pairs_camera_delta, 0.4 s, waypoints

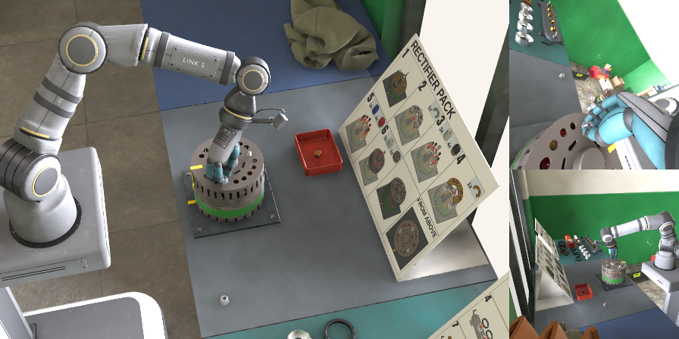R -60 13 1495, 1 64 77, -65 59 -48, 6, tips 13 31 104, 20 49 105, 6 50 105. Base. Camera 1279, -2 -65 -76

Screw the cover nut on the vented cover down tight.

position x=+0 y=-1 z=+0 rotation rx=+0.1 ry=+0.0 rz=-0.2 grip=+3 thumb thumb_x=+0 thumb_y=-2 thumb_z=+0 index index_x=+0 index_y=+2 index_z=+0 middle middle_x=+0 middle_y=+2 middle_z=+0
